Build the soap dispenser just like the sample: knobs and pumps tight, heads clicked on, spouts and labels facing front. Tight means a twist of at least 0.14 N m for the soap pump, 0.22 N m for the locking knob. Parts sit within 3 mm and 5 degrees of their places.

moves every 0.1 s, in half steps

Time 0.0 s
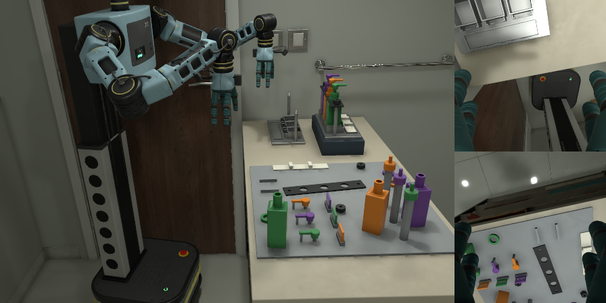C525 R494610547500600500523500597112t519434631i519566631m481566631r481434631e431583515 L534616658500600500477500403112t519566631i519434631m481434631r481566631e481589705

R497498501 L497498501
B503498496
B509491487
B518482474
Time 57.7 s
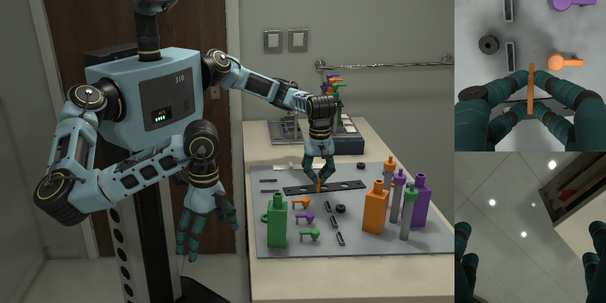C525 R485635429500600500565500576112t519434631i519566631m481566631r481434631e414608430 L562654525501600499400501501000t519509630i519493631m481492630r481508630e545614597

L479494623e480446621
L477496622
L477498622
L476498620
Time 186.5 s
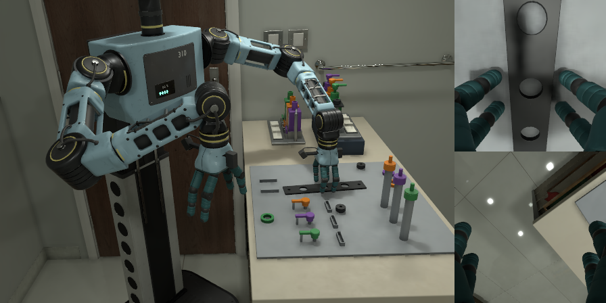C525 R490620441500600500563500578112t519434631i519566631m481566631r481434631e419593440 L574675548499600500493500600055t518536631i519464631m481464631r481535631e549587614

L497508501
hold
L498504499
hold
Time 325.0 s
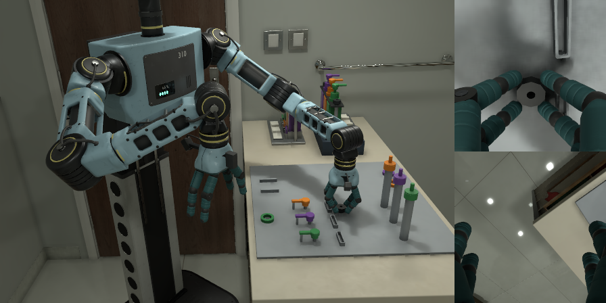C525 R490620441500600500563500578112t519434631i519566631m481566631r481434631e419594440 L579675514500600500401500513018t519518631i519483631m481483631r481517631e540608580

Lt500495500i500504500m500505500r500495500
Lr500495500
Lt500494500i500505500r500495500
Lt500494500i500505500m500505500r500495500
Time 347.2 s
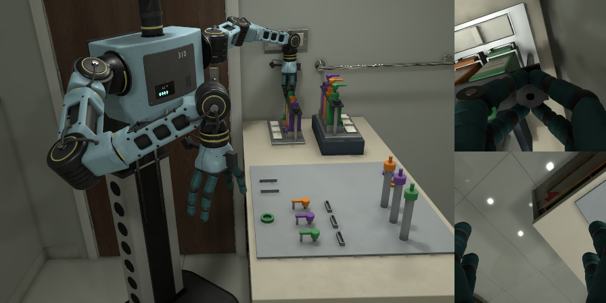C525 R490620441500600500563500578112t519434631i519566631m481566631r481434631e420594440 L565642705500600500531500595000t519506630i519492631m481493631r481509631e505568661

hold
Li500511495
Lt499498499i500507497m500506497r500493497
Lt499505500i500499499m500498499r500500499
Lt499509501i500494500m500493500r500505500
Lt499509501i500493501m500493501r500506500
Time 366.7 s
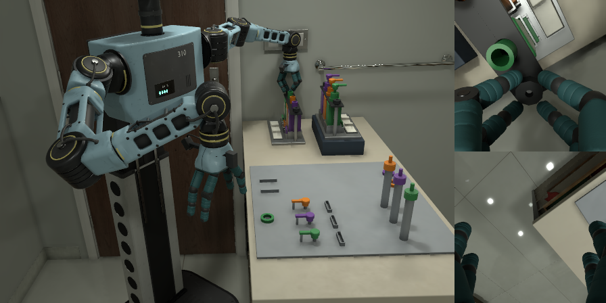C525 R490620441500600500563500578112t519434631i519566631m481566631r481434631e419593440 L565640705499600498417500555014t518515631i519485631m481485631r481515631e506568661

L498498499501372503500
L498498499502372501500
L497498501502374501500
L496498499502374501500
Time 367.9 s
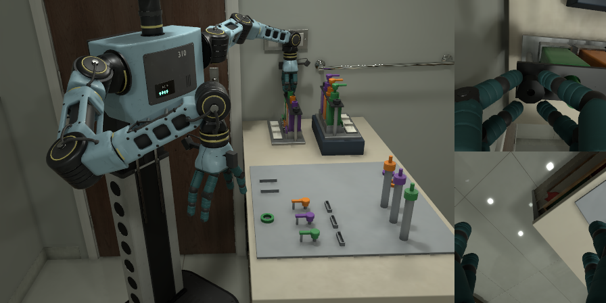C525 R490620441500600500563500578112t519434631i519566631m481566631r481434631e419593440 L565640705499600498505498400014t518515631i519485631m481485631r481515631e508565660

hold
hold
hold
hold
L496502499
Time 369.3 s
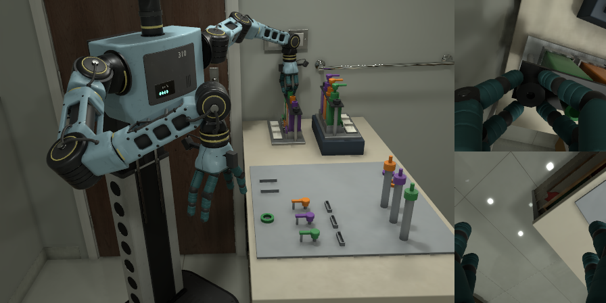C525 R490620441500600500563500578112t519434631i519566631m481566631r481434631e419594440 L565642705500600500526500404013t518515631i519486631m481487631r481513631e507564661

Li500505500r500494500
Li500501500m500505500r500494500
Lm500505500r500494500
Lr500499499
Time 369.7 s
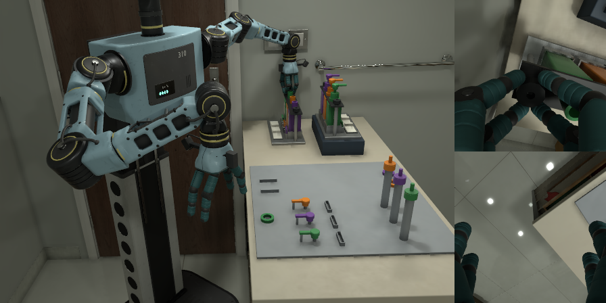C525 R490620441500600500563500578112t519434631i519566631m481566631r481434631e419594440 L565642705500600500526500404012t518515631i519487632m481491631r481509632e507564661

Lt500499500i500502499r500498499
Lt500496499i500508497m500504498r500493497
Lt500492497i500513495m500508496r500488495
Lt500492497i500513495m500510495r500487494
L496498499500502500500t500493497i500513495m500510495r500487494
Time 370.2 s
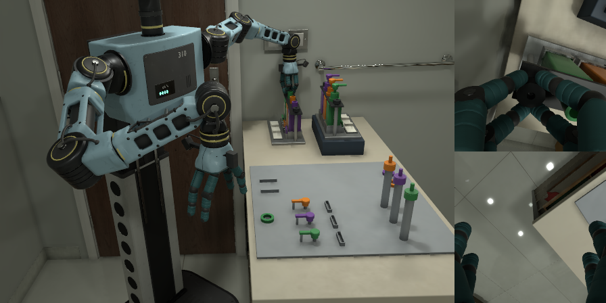C525 R490620441500600500563500578112t519434631i519566631m481566631r481434631e419594440 L565642705500600500526500404006t519512630i519490631m481494630r481507631e507564661

L496498499500518500500i500512495
L496498499500538500500
L496498499500564500500t500497499i500508497m500506497r500491496
L496500499500584500500
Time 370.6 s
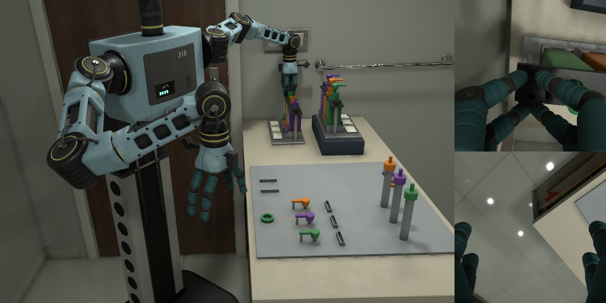C525 R490620441500600500563500578112t519434631i519566631m481566631r481434631e419593440 L565642705500600500509500400006t519512630i519490631m481494630r481507631e506564661

L496500499498604499500i500509496m500507497
L496500499498618499500t500496499i500510496m500508497r500490496
L496500499500628500500t500495498i500512495m500509496r500489495
L496500499500632500500m500510496r500488495
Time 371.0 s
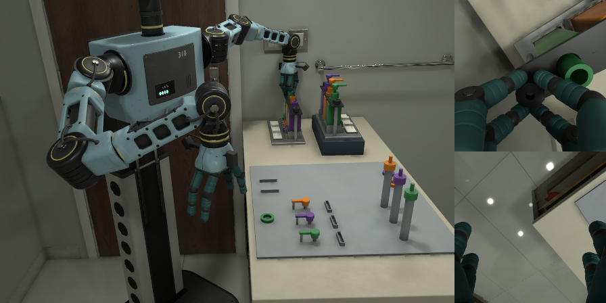C525 R490620441500600500563500578112t519434631i519566631m481566631r481434631e419593440 L565642705500600499447500415005t519511630i519489631m481493630r481506631e506566661

L496500499500634500500m500510495
L496498499500632500500
L494498498500632500500
L495500496500632500500
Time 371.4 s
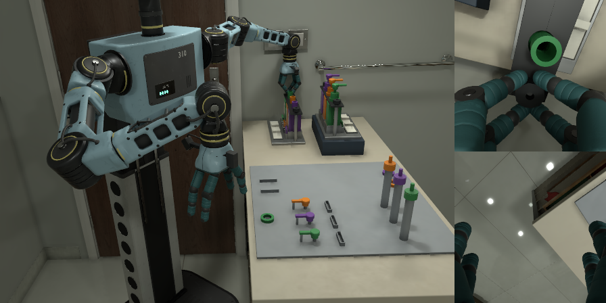C525 R490620442500600500563500578112t519434631i519566631m481566631r481434631e419594440 L565642705500600500401500486004t519510629i519489631m481493630r481506631e505567661

L495500496499632502500
L494498498499634502500
L494498498500634500500
L493498497500634500500
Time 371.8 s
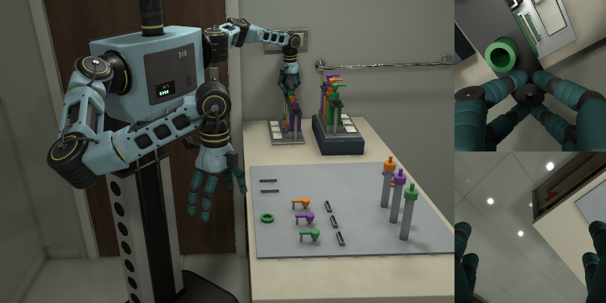C525 R490620441500600500563500578112t519434631i519566631m481566631r481434631e419594440 L565642705500600500420500560004t519510629i519490631m481493630r481506631e505569661

L493500497500632500500
L493500497500632500500
L493498497500632500500
L492498499502628501500
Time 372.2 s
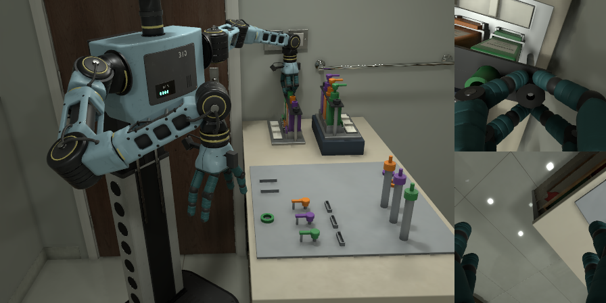C525 R490620441500600500563500578112t519434631i519566631m481566631r481434631e419593440 L565643705500600500485500599003t519510629i519491631m481494630r481506631e504570661

L492500499502608501500
L492500499502580501500
L492498499500548500500
hold
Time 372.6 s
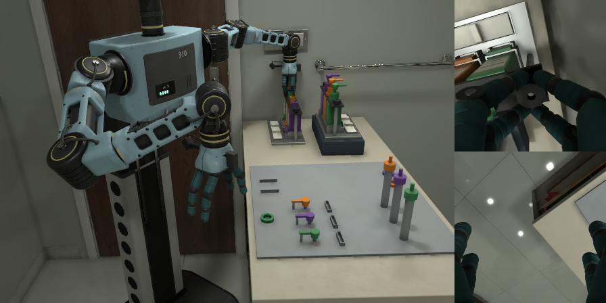C525 R490620441500600500563500578112t519434631i519566631m481566631r481434631e419593440 L565643704500600501527499596003t519510629i519491631m481494630r481506631e503570662

hold
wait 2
L496498499500500500500m500509496
Lt499498500i500507497m500505498r500493496
Lt499502501i500500499m500497500r500502499
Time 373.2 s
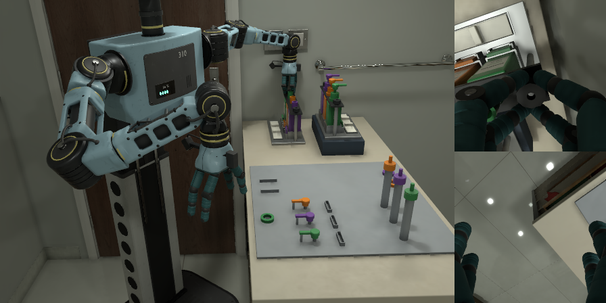C525 R490620441500600500563500578112t519434631i519566631m481566631r481434631e419593440 L565643704500600501531499595003t519511630i519491631m481494630r481507631e503570662

Lt499504501i500495500m500492501r500508500
L496498500t500504501i500494500m500491501r500508500
Lt500504501i500494500m500491501r500508500
L496496500500498500500m500496501r500506500
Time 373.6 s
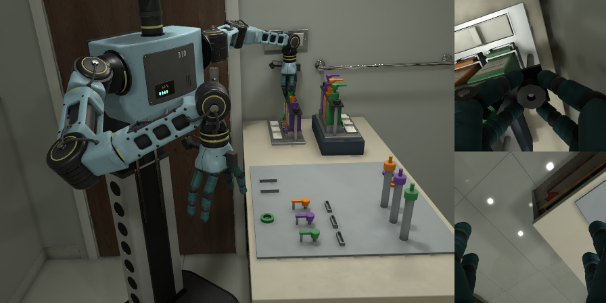C525 R490620441500600500563500578112t519434631i519566631m481566631r481434631e419594440 L565642705500600501531499595014t519515631i519485631m481485631r481515631e503570662

L496492500500494500500t500501500i500499500m500499500r500502500
L496486500500486500500r500499500
L496480500500474500500t500499500
L496480500500460500500
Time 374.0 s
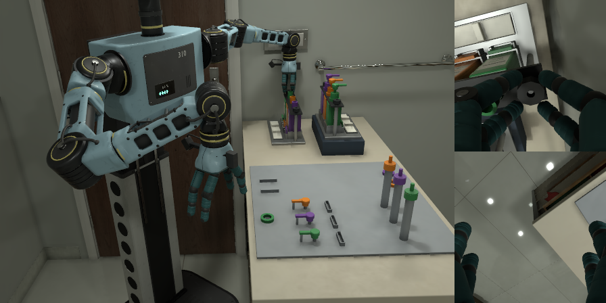C525 R490620441500600500563500578112t519434631i519566631m481566631r481434631e420594440 L565640705500600501522499598015t519515631i519485631m481485631r481515631e503570662

L496484499500442500500
L498492499500424500500
L498496499500402500500
L498498499500386500500
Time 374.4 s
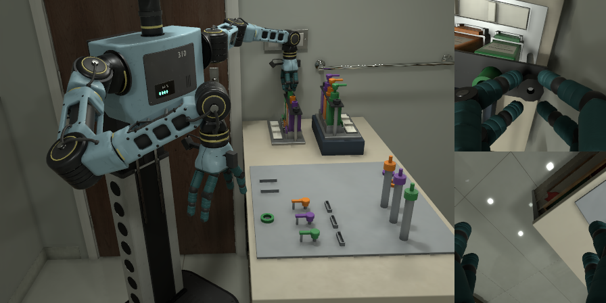C525 R490620441500600500563500578112t519434631i519566631m481566631r481434631e420594440 L565639705500600501484499599014t519515631i519485631m481485631r481515631e503569662

L496498500500378500500
L496498500500374500500
L496498500500372500500
L496498499500372500500
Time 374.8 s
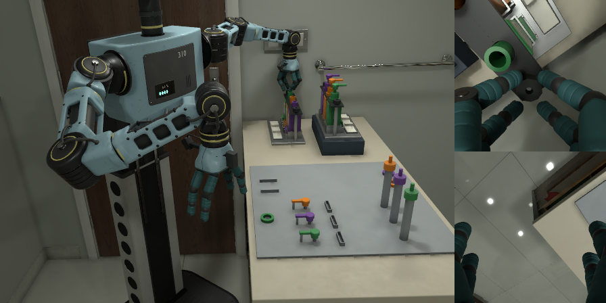C525 R490620441500600500563500578112t519434631i519566631m481566631r481434631e420594440 L565639705499600500417499555014t519515631i519485631m481485631r481515631e504568662

L496498499500372500500
L497498501500372500500
L497498501501372498500
L498498499501372498500
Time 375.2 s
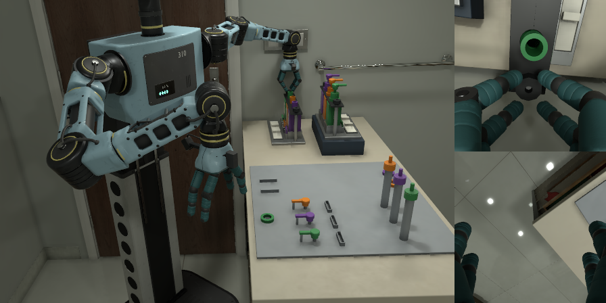C525 R490620441500600500563500578112t519434631i519566631m481566631r481434631e420594440 L565639705499600500401499483014t519515631i519485631m481485631r481515631e504567661

L498498499501374498500
L498498499500374500500
L496498499498372499500
L496498499500372500500
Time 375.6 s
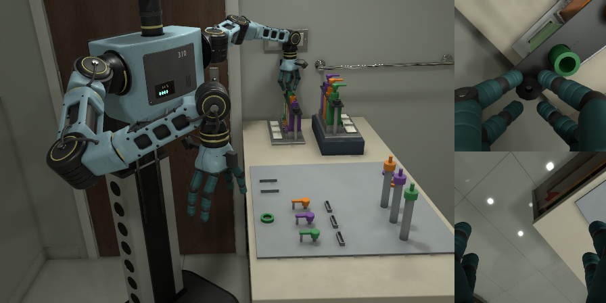C525 R490620441500600500563500578112t519434631i519566631m481566631r481434631e419594440 L565639705499600499431499427014t519515631i519485631m481485631r481515631e505566661

L496498500501372498500
L496498499501374498500
L496498499501384498500
L498498499500400500500
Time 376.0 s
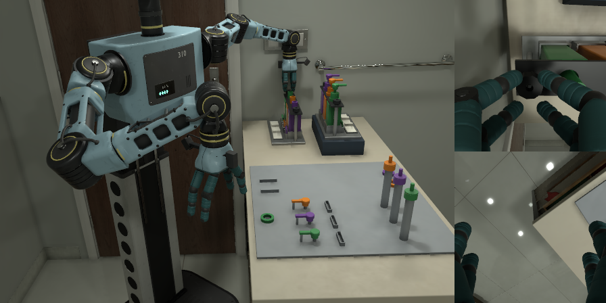C525 R490620441500600500563500578112t519434631i519566631m481566631r481434631e419594440 L565639705500600500498500400014t519515631i519485631m481485631r481515631e504565661

L498498499500434500500
hold
hold
hold
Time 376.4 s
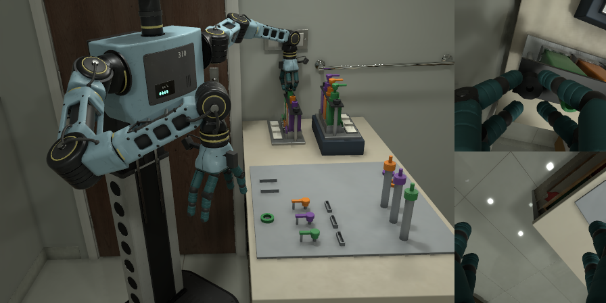C525 R490620441500600500563500578112t519434631i519566631m481566631r481434631e420594440 L565639705500600500527500404014t519515631i519485631m481485631r481515631e505564661

hold
L497502501
L499508502
L499512502
L499514502
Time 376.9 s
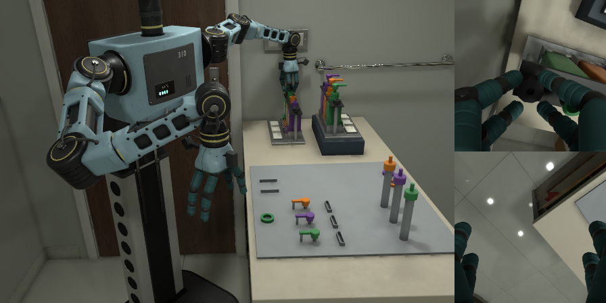C525 R490620441500600500563500578112t519434631i519566631m481566631r481434631e419594440 L565641705500600500526500404014t519515631i519485631m481485631r481515631e506565661

L497510501
hold
hold
hold
Lt500495500i500504500m500505500r500495500
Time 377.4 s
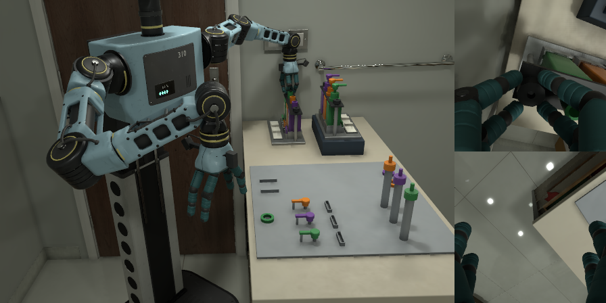C525 R490620441500600500563500578112t519434631i519566631m481566631r481434631e419594440 L565642705500600500526500404014t519515631i519485631m481485631r481515631e506566661

hold
Lt500495500i500504500m500505500r500495500
Lt500500499i500504500m500505500r500495500
Lt500501500i500504501m500503500r500495500
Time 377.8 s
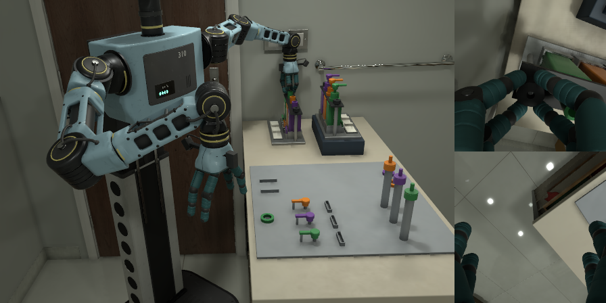C525 R490620441500600500563500578112t519434631i519566631m481566631r481434631e419594440 L565642705500600500526500404007t519512631i519489631m481490632r481511632e506566661

Li500505501m500500499r500494500
Li500505500r500494499
L498500499t500498499i500503499m500503499r500496498
Lt500495498i500507496m500508497r500492496
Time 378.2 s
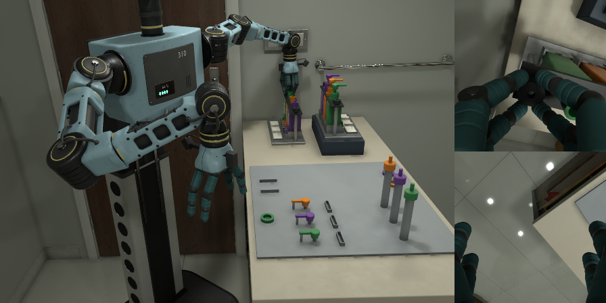C525 R490620441500600500563500578112t519434631i519566631m481566631r481434631e420594440 L565642705500600500526500404006t519512631i519490632m481490631r481509632e506566661

Lt500492497i500512494m500513496r500487494
Li500513494m500512495r500486494
hold
hold
Li500511495
Lr500488494
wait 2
L500500500500508500500
L500500500500526500500
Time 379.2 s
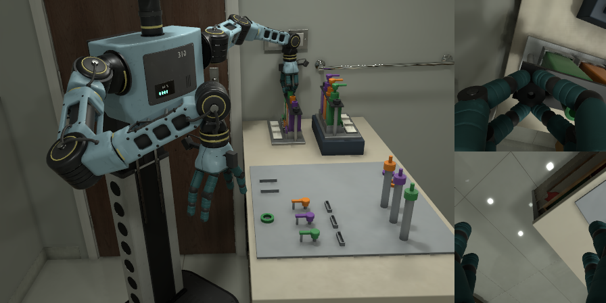C525 R490620441500600500563500578112t519434631i519566631m481566631r481434631e420594440 L565642705500600500526500403001t519510630i519492631m481493630r481508631e506566661

L498500499500550500500
L498500499500574500500
L498500499500596500500
L498500499500614500500
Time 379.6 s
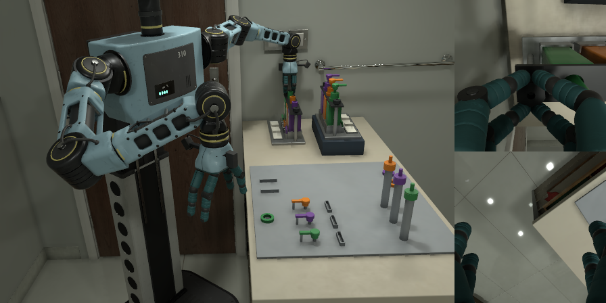C525 R490620441500600500563500578112t519434631i519566631m481566631r481434631e420594440 L565642705500600500489500401001t519509630i519492631m481493630r481508631e506567661

L498500499498624499500
L498500499498630499500
L498500499500632500500
L498498499500632500500
